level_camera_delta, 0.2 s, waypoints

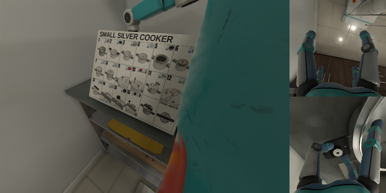R -64 201 642, 0 100 1, -8 1 -100, 31, tips 0 -22 123, 92 0 112, 0 22 123, -93 0 111. L -342 128 -232, 0 100 0, 87 0 50, 126, tips 0 73 123, 73 0 123, 0 -73 123, -73 0 123. Base. Head -60 38. Camera 295, 0 62 79, 100 0 0

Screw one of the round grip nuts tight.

R500499500500500500501t500500500i503500497m500500500r497500497 L500499500 B500500500 E501500
